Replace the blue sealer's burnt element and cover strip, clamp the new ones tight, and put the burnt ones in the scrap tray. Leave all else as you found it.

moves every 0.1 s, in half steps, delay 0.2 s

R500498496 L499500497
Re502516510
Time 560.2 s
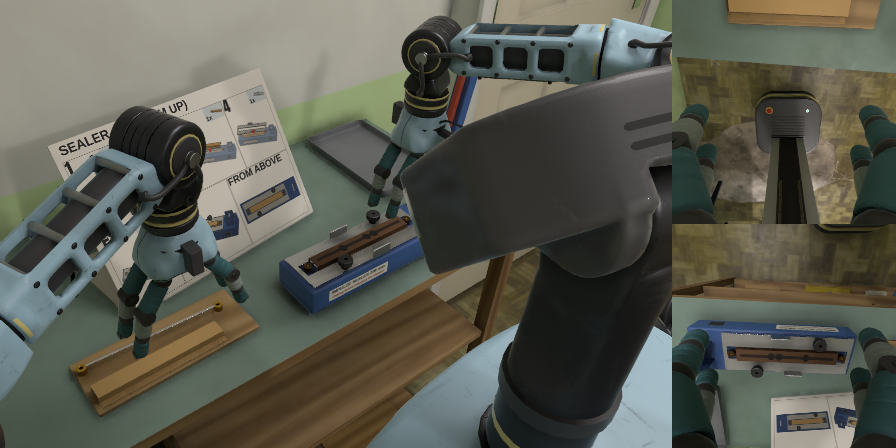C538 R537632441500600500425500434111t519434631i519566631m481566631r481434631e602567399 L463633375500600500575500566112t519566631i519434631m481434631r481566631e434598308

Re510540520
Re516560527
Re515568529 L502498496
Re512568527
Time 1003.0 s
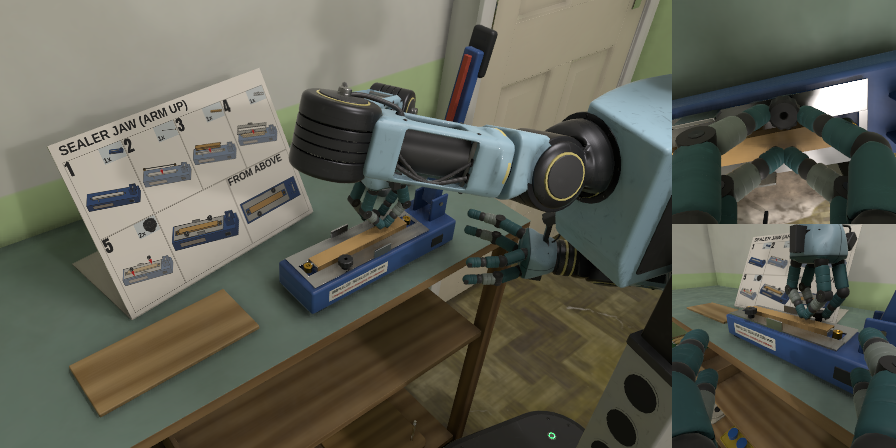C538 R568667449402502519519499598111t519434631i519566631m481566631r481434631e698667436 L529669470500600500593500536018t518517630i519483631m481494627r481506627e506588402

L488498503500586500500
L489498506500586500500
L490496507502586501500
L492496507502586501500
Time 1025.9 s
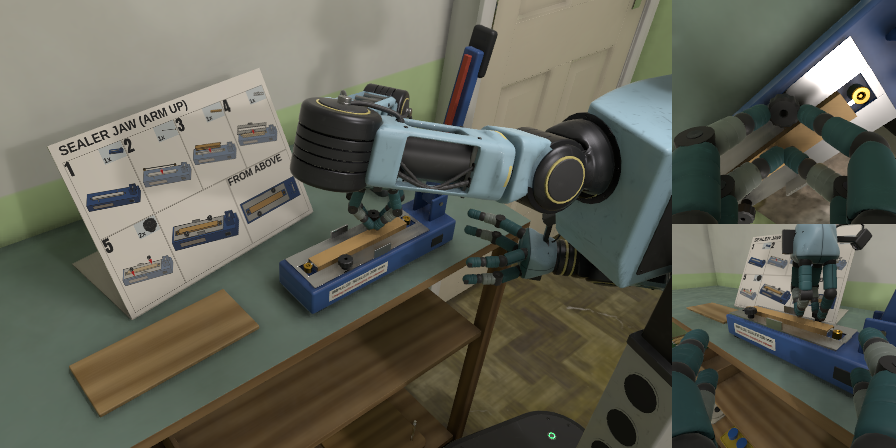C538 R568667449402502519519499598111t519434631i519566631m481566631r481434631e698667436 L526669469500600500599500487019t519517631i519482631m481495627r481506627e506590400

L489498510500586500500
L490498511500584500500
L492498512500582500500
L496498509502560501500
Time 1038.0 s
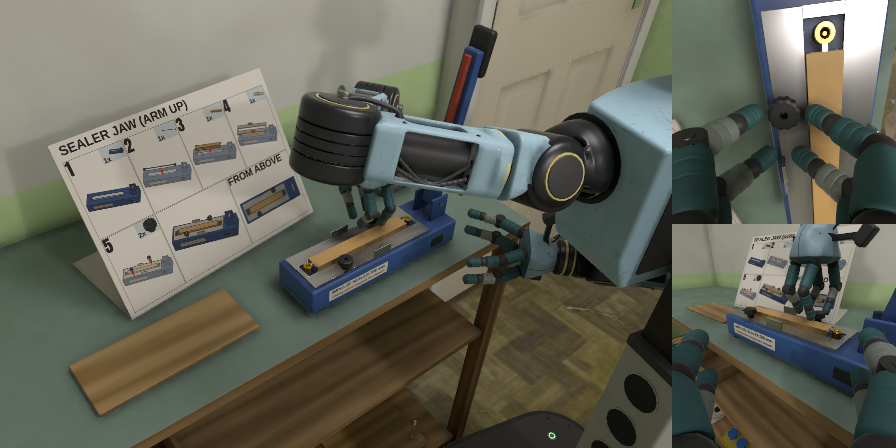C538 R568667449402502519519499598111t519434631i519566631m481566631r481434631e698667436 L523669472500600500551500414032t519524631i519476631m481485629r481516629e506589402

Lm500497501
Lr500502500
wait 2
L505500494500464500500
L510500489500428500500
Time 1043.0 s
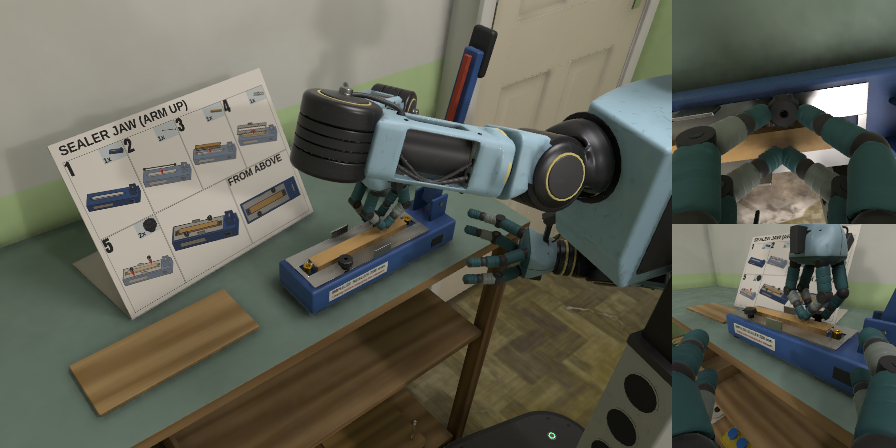C538 R568667450402502519519499598111t519434631i519566631m481566631r481434631e698667436 L529669470500600500589500545017t519517631i519483631m481494627r481504627e506588402

hold
hold
L501498498500510500500
L499498497500518500500
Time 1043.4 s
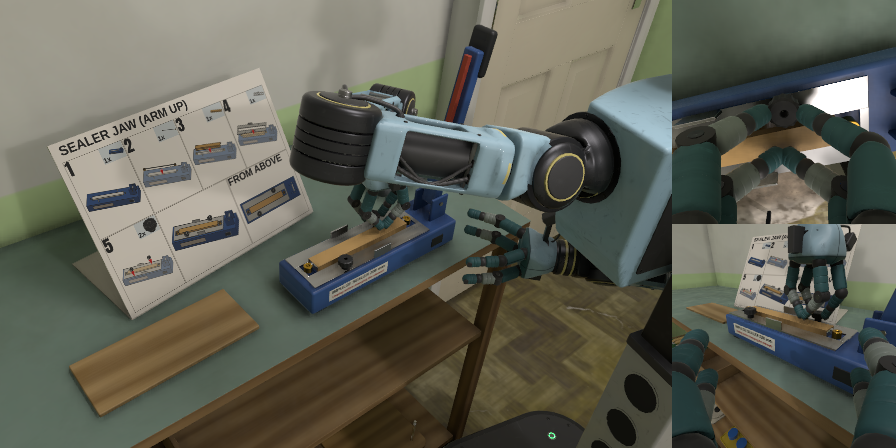C538 R568667450402502519519499598111t519434631i519566631m481566631r481434631e698667436 L529669469500600500592500540017t519517631i519483631m481494627r481504627e506588401

L497498497500526500500
L497498497502528501500
L496498498502528501500
L496498498502528501500
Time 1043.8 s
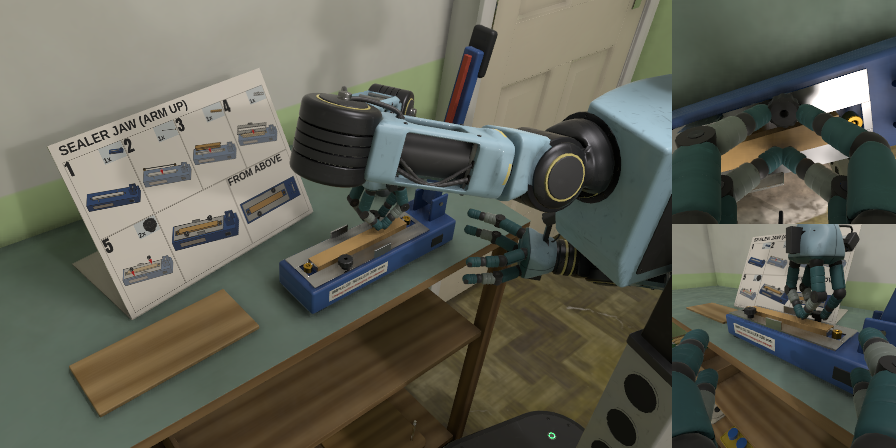C538 R568667450402502519519499598111t519434631i519566631m481566631r481434631e698667436 L528669469501600500595500531017t519517631i519483631m481494627r481504627e506589401

L496498498499528502500
L496498498499528502500
L496498498500528500500
L496498498500528500500
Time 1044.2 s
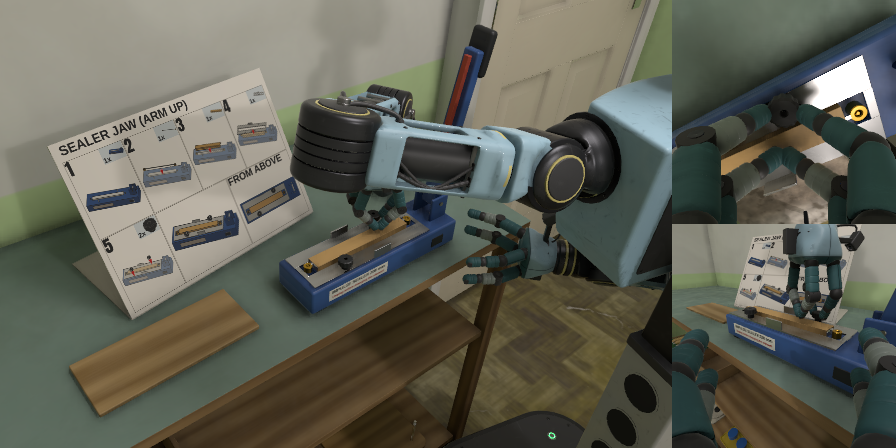C538 R568667449402502519519499598111t519434631i519566631m481566631r481434631e698667436 L528669469500600500599500515017t519517631i519483631m481494627r481504627e506590400

L497498501500528500500
L497498501500526500500
L499498502500518500500
L500498500i499534480
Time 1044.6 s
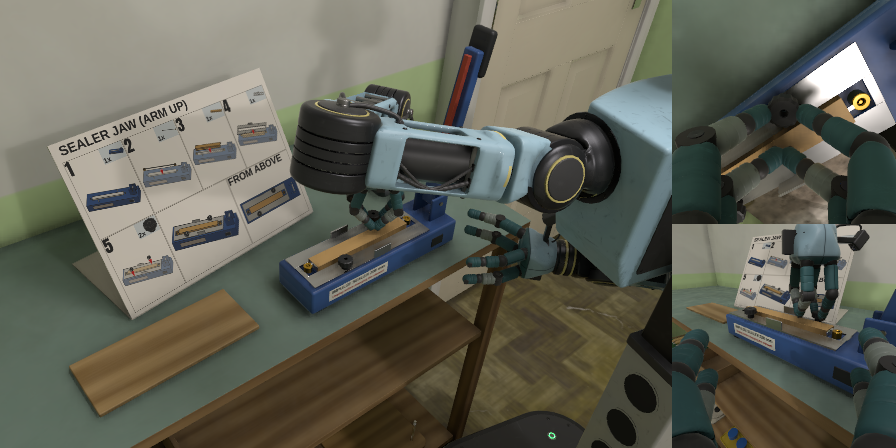C538 R568667449402502519519499598111t519434631i519566631m481566631r481434631e698667436 L527669469500600500600500499017t519516630i519483631m481494627r481504627e506590399

hold
hold
hold
L500498500500510500500
L497498501500520500500
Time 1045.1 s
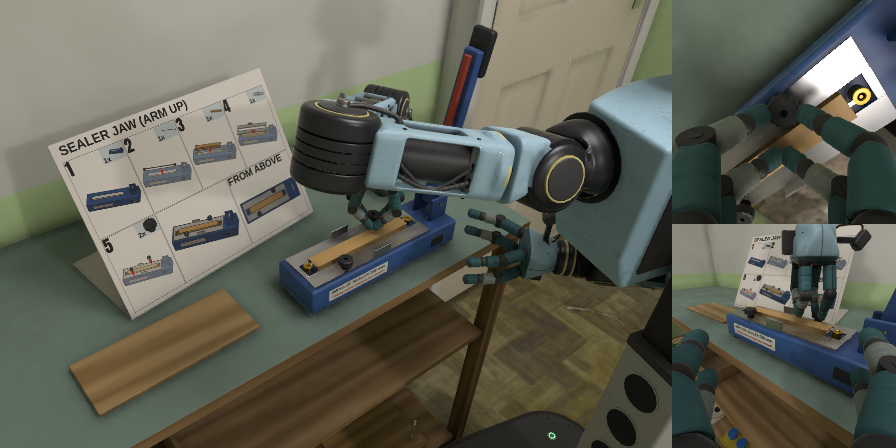C538 R568667449402502519519499598111t519434631i519566631m481566631r481434631e698667436 L527669469500600500600500494017t519516630i519483631m481494627r481504627e506590399

L497498501500526500500
L497498501502528501500
L497498501502528501500
L497498501500528500500
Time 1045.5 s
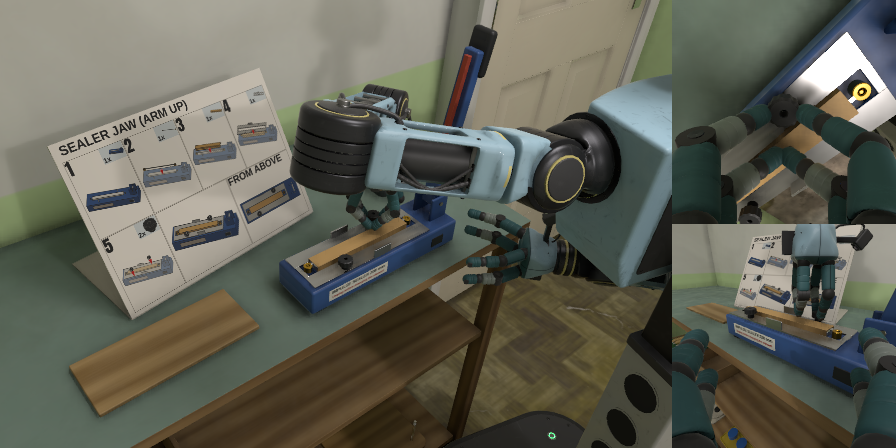C538 R568667449402502519519499598111t519434631i519566631m481566631r481434631e698667436 L526669469500600500599500486017t519516630i519483631m481494627r481504627e506590399

L499498502500528500500
L499498502500528500500
L499498502500528500500
L497498501500528500500
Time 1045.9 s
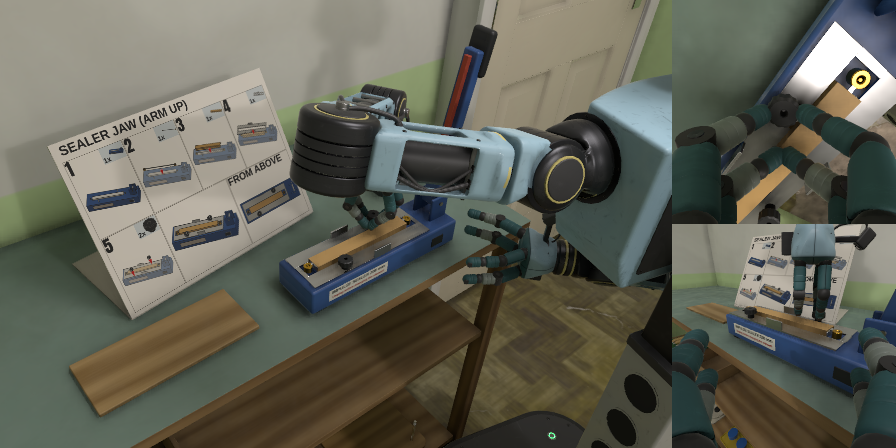C538 R568667449402502519519499598111t519434631i519566631m481566631r481434631e698667436 L525669469500600500596500470017t519516630i519483631m481494627r481504627e506591399

L497498501500528500500
L497498501500528500500
L499498502500520500500
hold
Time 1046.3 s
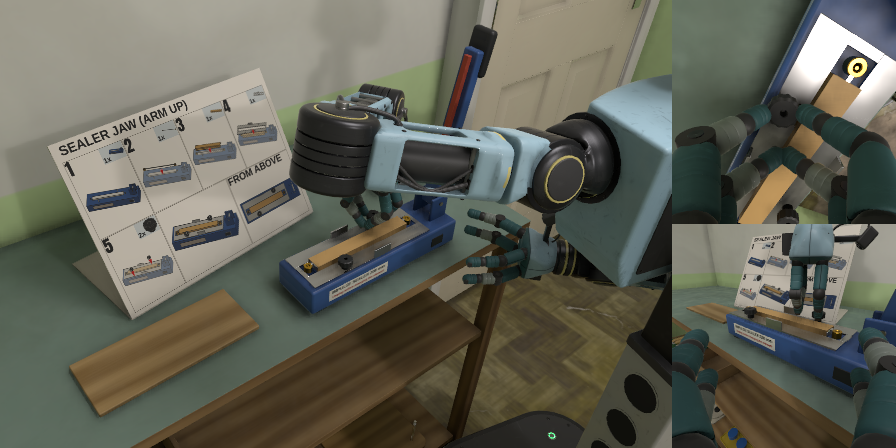C538 R568667450402502519519499598111t519434631i519566631m481566631r481434631e698667436 L525669469500600500590500456017t519516630i519483631m481494627r481504627e506591399

hold
hold
L502498501502508501500
L499498502502516501500
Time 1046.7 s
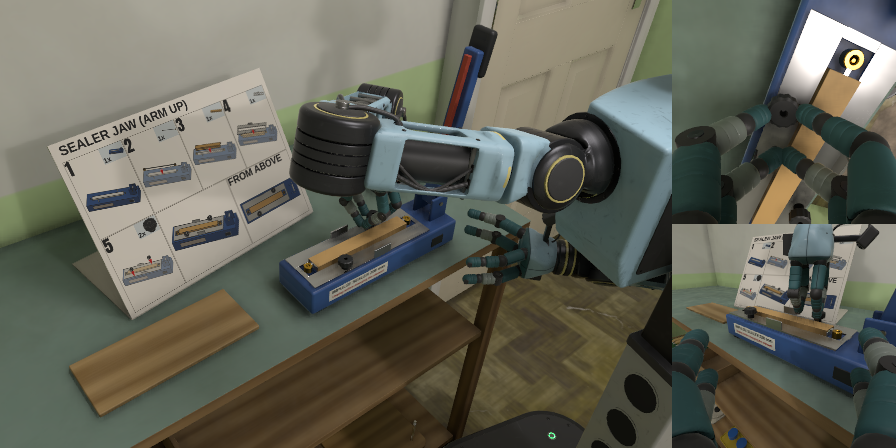C538 R568667449402502519519499598111t519434631i519566631m481566631r481434631e698667436 L524669470500600500586499449017t520516630i519483631m481494627r481504627e506591399

L499498502500520500500
L499498502500522500500
L501498503500522500500
L501498503500522500500
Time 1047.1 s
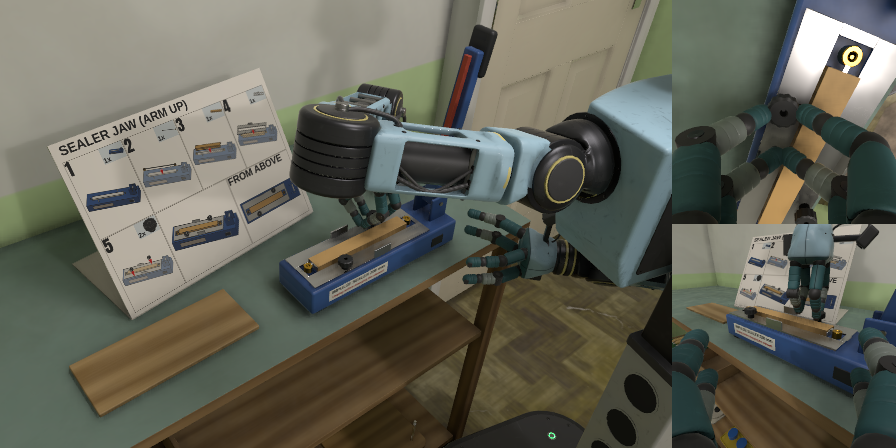C538 R568667449402502519519499598111t519434631i519566631m481566631r481434631e698667436 L524669470500600500582500443017t520516630i519483631m481494627r481504627e506591399

L501498503500522500500
L501498503500520500500
L501498503500514500500
hold
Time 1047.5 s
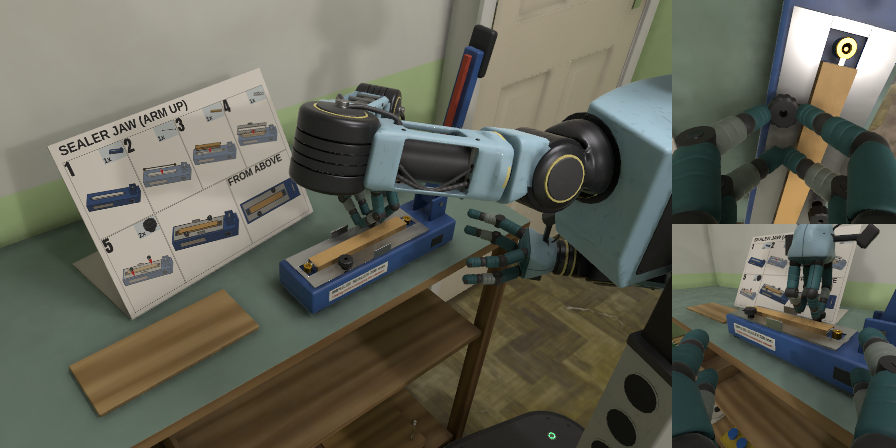C538 R568667449402502519519499598111t519434631i519566631m481566631r481434631e698667436 L524669470500600500575500434017t520516630i519483631m481494627r481504627e506590400

hold
hold
L502498501500510500500
L501498503500516500500
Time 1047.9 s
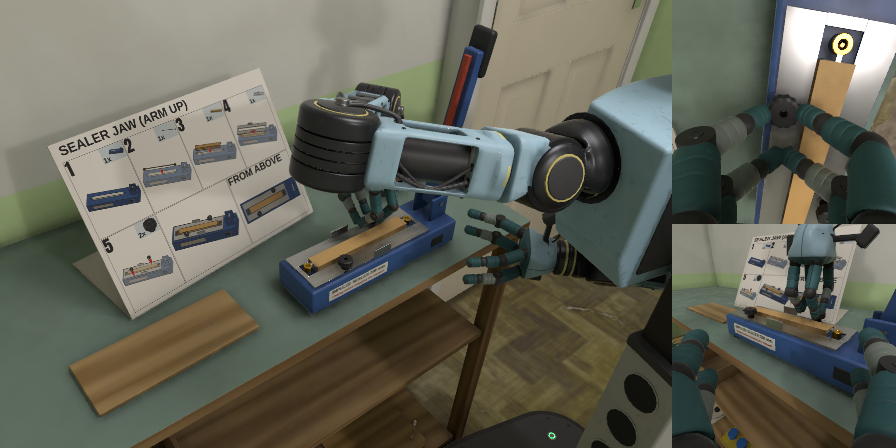C538 R568667449402502519519499598111t519434631i519566631m481566631r481434631e698667436 L523669470500600500572500430017t520516630i519483631m481494627r481504627e506590400

L499498502500520500500
L499498502500522500500
L501498503500522500500i501535479r500479486
L501498503500522500500
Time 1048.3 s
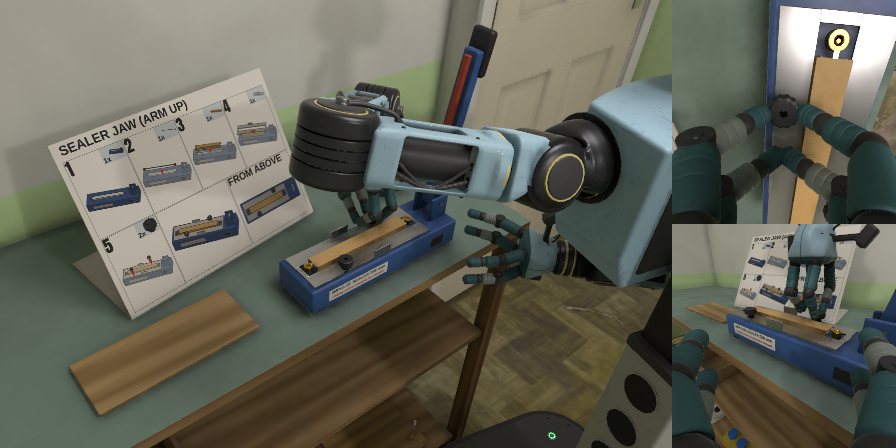C538 R568667449402502519519499598111t519434631i519566631m481566631r481434631e698667436 L523669471500600500566500425017t520516630i519483631m481494627r481504627e506590400

L501498503500522500500
L501498503502520501500
hold
L502498501500508500500
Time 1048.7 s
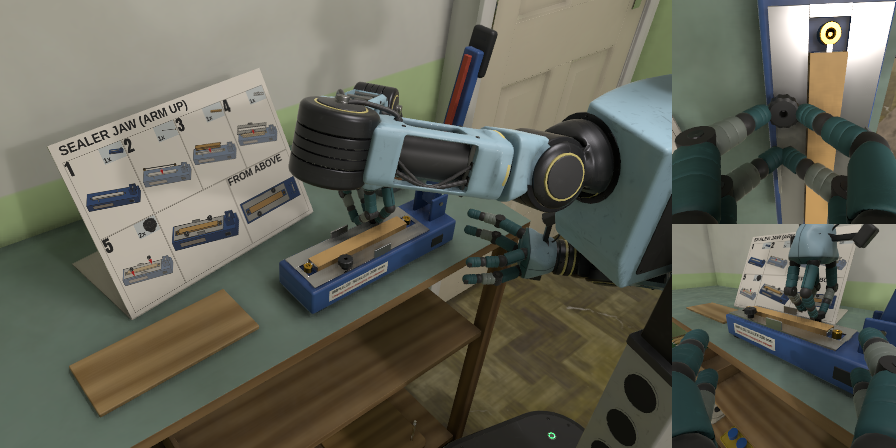C538 R568667449402502519519499598111t519434631i519566631m481566631r481434631e698667436 L523669471500600500556500417017t520516630i519483631m481494627r481504627e506590401

hold
hold
hold
Lt499482493i501528486m500517491r500483490
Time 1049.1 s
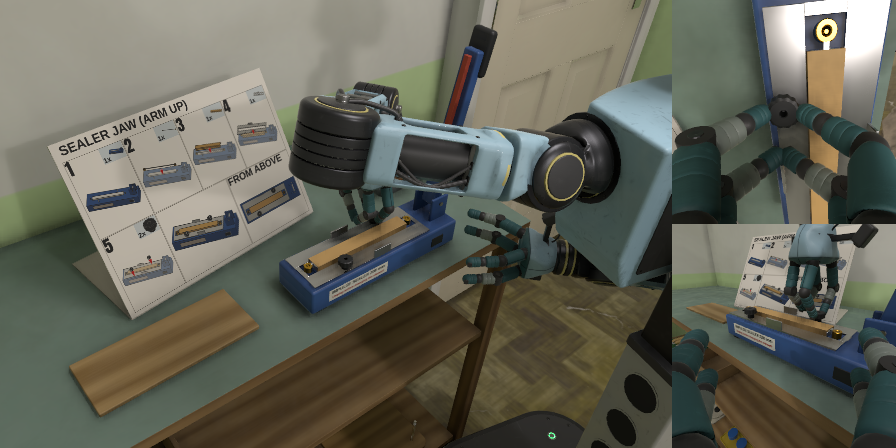C538 R568667449402502519519499598111t519434631i519566631m481566631r481434631e698667436 L523669471500600500553500415017t520516630i519483631m481494627r481504627e506590401

Lt500494498i500510496m500506497r500494497
Lt500501500i500499500m500499500r500501500
Lt500503500i500497500m500497500r500503500
Lt499505500i500495500m500495500r500505500
Lt499507500i500493500m500489502r500513502
Li500495500m500488503r500514503
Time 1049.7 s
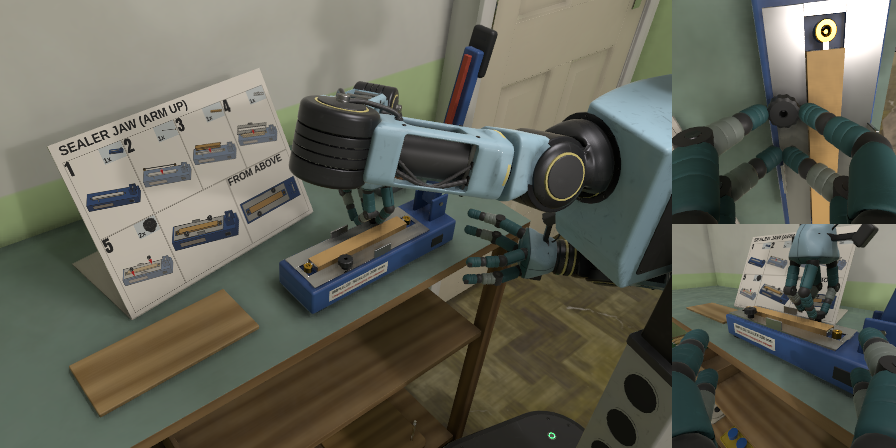C538 R568667449402502519519499598111t519434631i519566631m481566631r481434631e698667436 L523669471500600500553500415023t520519631i519480631m481491628r481506627e506590401

Lt499502500i500498500m500489503r500513503
Lm500493502
Li500501500m500496501r500505501
hold
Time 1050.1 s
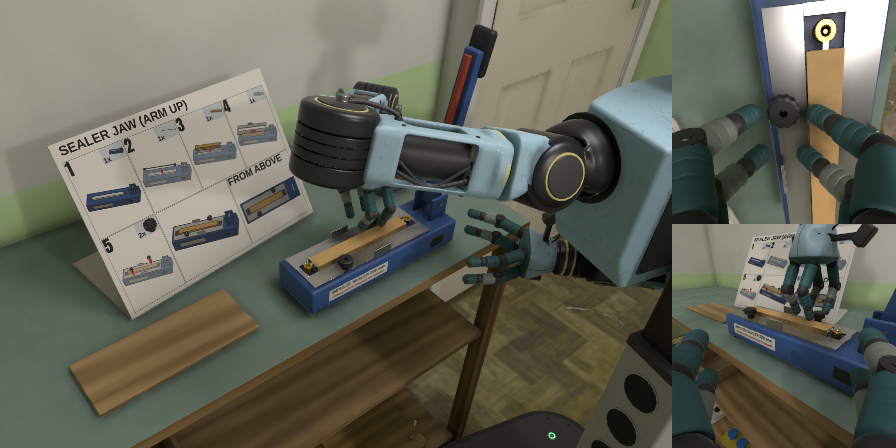C538 R568667449402502519519499598111t519434631i519566631m481566631r481434631e698667436 L523669471500600500552500415034t519525631i519475631m481479630r481520630e506590401

Lm500498500
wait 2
L506500496500478500500
L508500493500454500500
L510500492500436500500
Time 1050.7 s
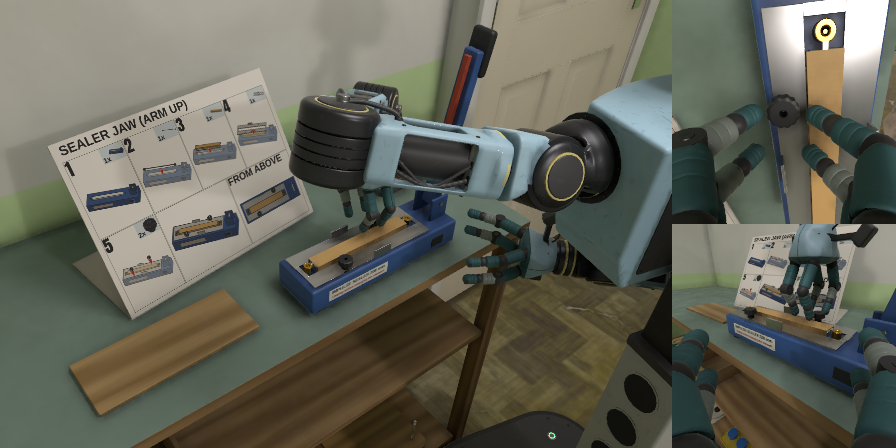C538 R568667449402502519519499598111t519434631i519566631m481566631r481434631e698667436 L523669471500600500553500415032t518524631i519476631m481476631r481523631e506590401

L510498492499434502500t500495500i500506500m500504500r500496500
L509498495499452502500
Lm500504500
Lt500495500i500501499m500504500r500496500
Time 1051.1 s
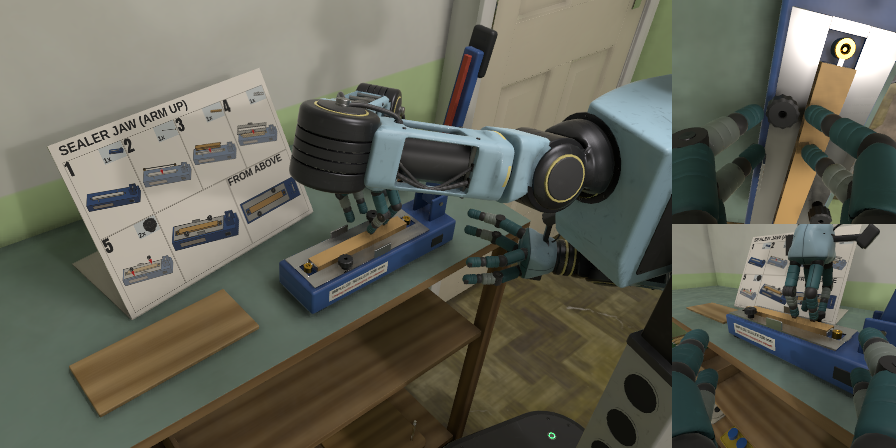C538 R568667449402502519519499598111t519434631i519566631m481566631r481434631e698667436 L524669470500600500578500438028t518522631i519478631m481477631r481522631e506590400

Lt500495500i500500499m500504500r500496500
Lt500501500m500504500r500496500
Lt500501500m500504500r500496500
Lm500504500r500496500
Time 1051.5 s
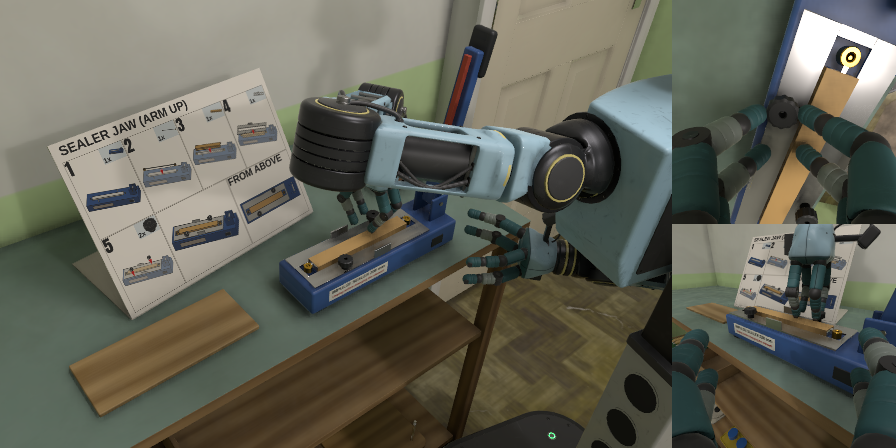C538 R568667449402502519519499598111t519434631i519566631m481566631r481434631e698667436 L524669470500600500582500443023t518518631i519479631m481482631r481517631e506590400

Li500500501m500504500r500496500
Lm500504500r500496500
Lm500504500r500496500
Lm500504501r500496501
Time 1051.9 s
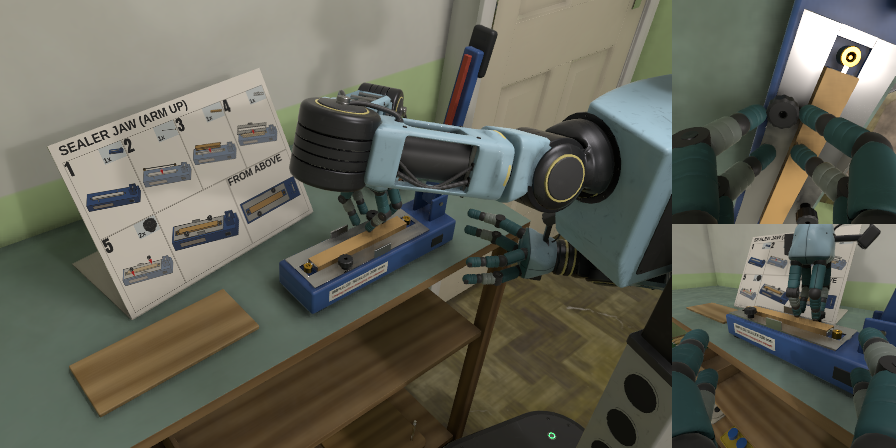C538 R568667449402502519519499598111t519434631i519566631m481566631r481434631e698667436 L524669470500600500582500443024t518519631i519479631m481486631r481513631e506590400

Li500500499m500504500r500496500
Lm500505500r500496500
Lm500505500r500495500
Lt500499500i500502500m500501500r500499500
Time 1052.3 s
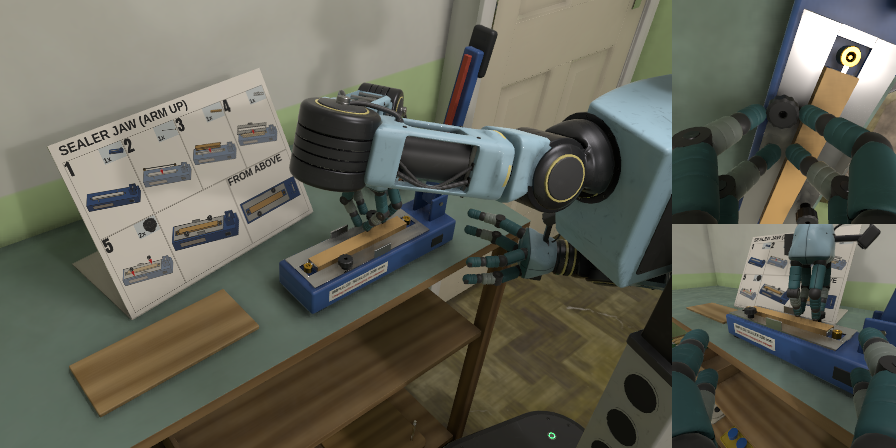C538 R568667449402502519519499598111t519434631i519566631m481566631r481434631e698667436 L524669470500600500582500443024t518519631i519478631m481491631r481508631e506590400

Lt500488496i500519494m500516492r500484492
Lt500477490i500534484m500530480r500471480
Lt500472485i500541474m500537470r500463470
hold
Li500540474
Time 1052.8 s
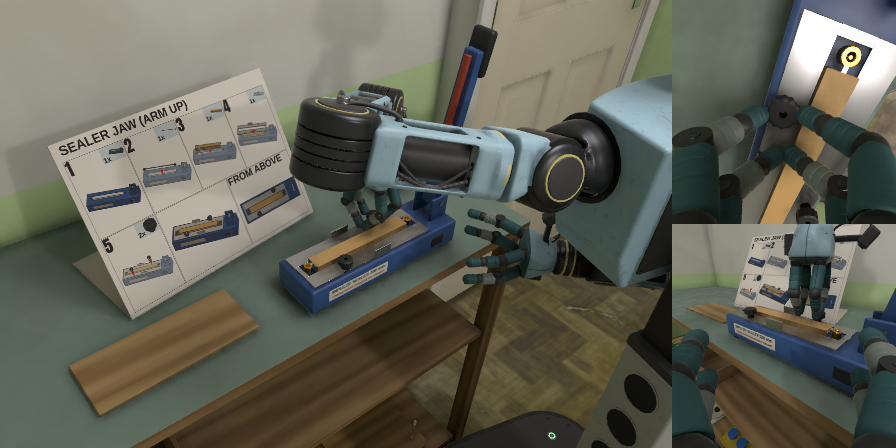C538 R568667449402502519519499598111t519434631i519566631m481566631r481434631e698667436 L524669470500600500582500443019t518517631i519481631m481495630r481505630e506590400

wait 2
L500498500500506500500
L500498500500512500500
L499498502500516500500
L499498502500518500500
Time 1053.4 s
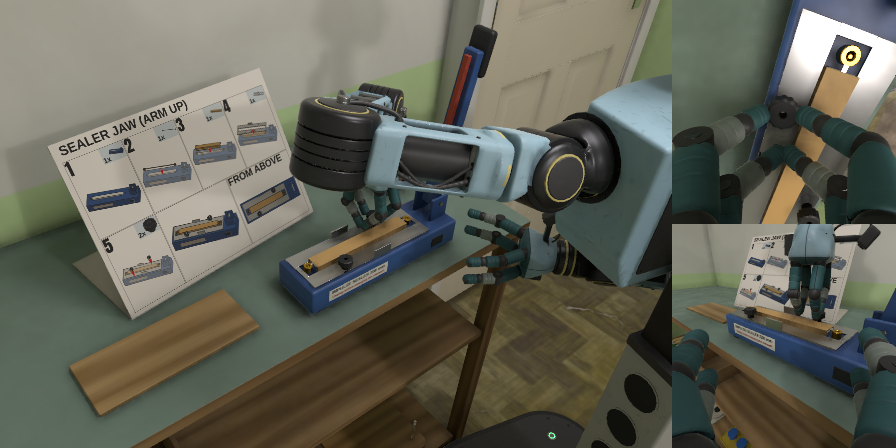C538 R568667450402502519519499598111t519434631i519566631m481566631r481434631e698667436 L524669470500600500581500441018t518516630i519482631m481495630r481504630e506590400

L499498502500520500500
L499498502500520500500
L499496502500520500500
L499496502500520500500
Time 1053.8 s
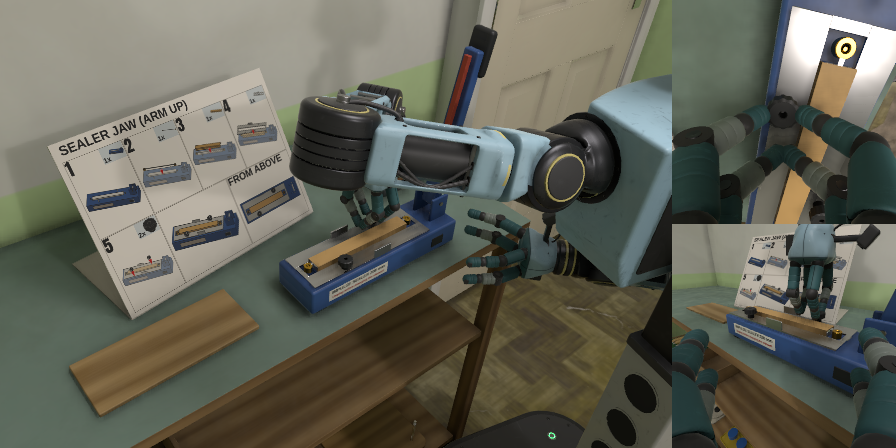C538 R568667449402502519519499598111t519434631i519566631m481566631r481434631e698667436 L524669470500600500574500433017t519516630i519482631m481495630r481504630e506590400

L501498503500520500500
L501498503500520500500
L501498503500520500500
L501498503501520498500
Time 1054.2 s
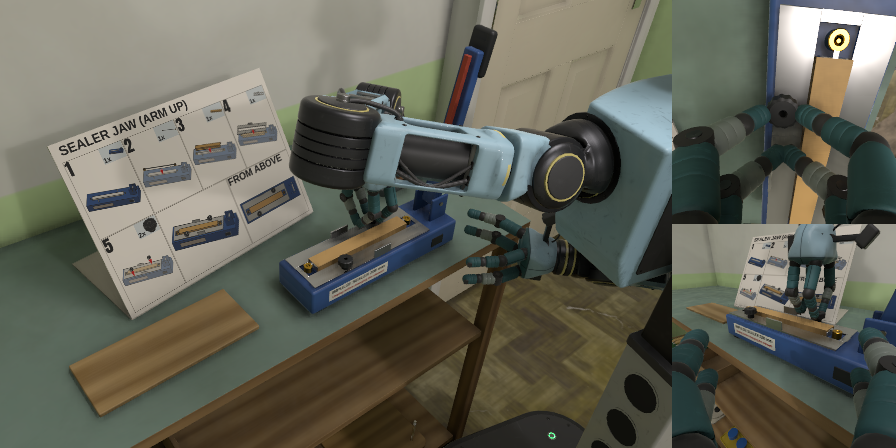C538 R568667449402502519519499598111t519434631i519566631m481566631r481434631e698667436 L523669471500600499566500425017t519516630i519482630m481495630r481504630e506589401

hold
hold
hold
hold
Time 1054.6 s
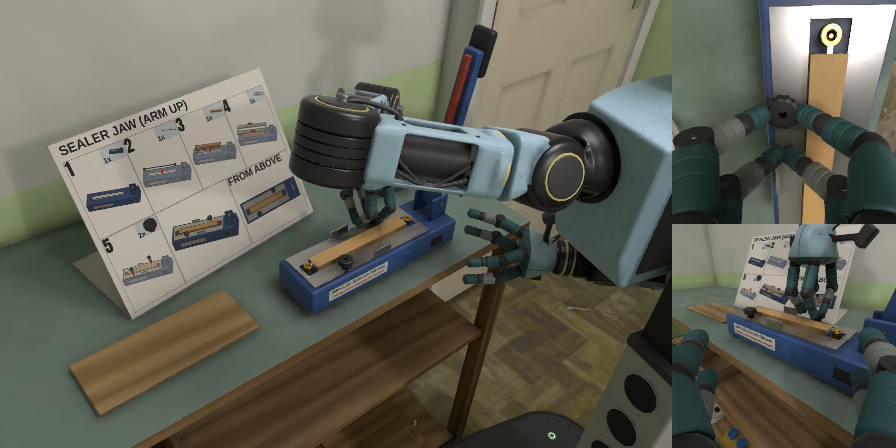C538 R568667449402502519519499598111t519434631i519566631m481566631r481434631e698667436 L523669471500600500559500419017t519516630i519482630m481495630r481504630e506589401

L502496501502508501500
L501496503502516501500
L501496503500522500500
L501496503500522500500
L501498503500522500500
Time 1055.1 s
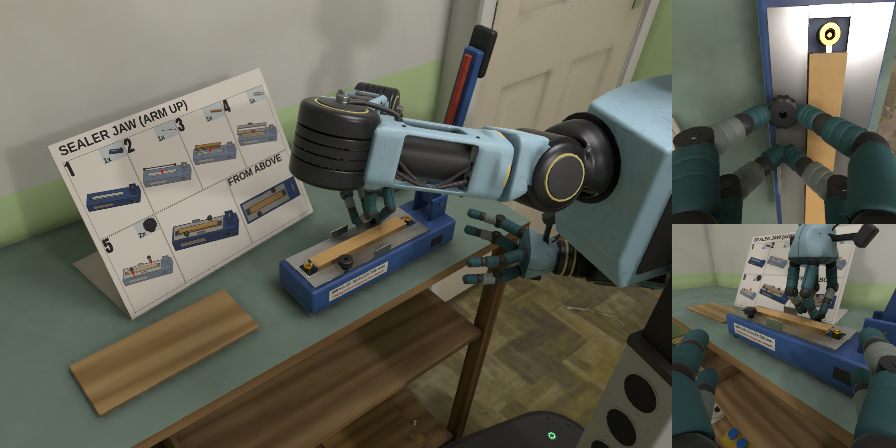C538 R568667449402502519519499598111t519434631i519566631m481566631r481434631e698667436 L523669471500600500556500417017t520516630i519482630m481495630r481504630e506590401

L501498503500522500500
L501498503500522500500
L501498503500522500500
L502498501500516500500i501540474
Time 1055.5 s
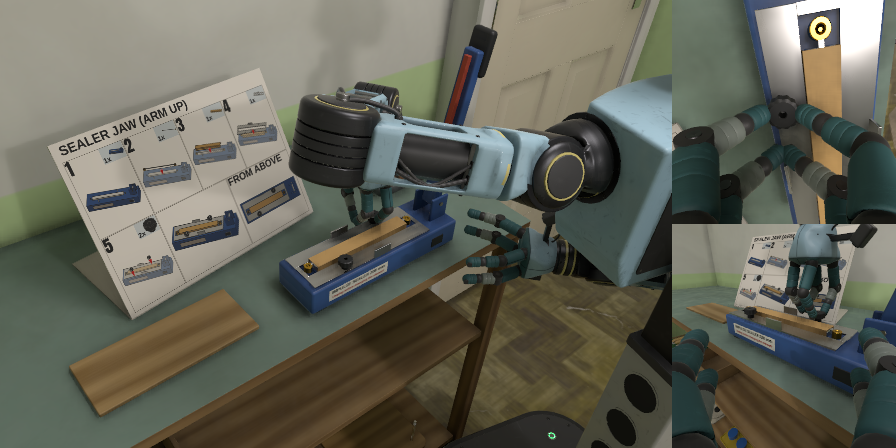C538 R568667449402502519519499598111t519434631i519566631m481566631r481434631e698667436 L523669472500600500546500411017t520516630i519482631m481495630r481504630e506589401

hold
Li501540474
Li501540474
Li502540474
